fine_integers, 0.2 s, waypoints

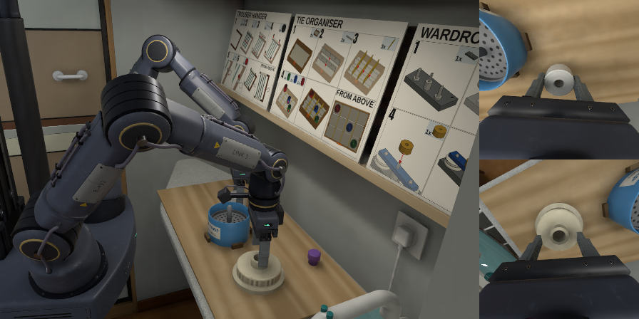R 490 -169 943, 0 0 -100, 0 100 0, 70. L 482 135 915, -1 0 -100, 0 100 0, 55. Camera 327 -848 1466, 14 91 -39, 99 -14 4
49033,-16857,94318,-5,-31394,-10,7000,48222,13544,91520,3,-31363,21,5529

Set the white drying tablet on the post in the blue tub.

49036,-16869,94310,-3,-31394,-21,7000,47687,11730,95643,-6,-31367,16,4932
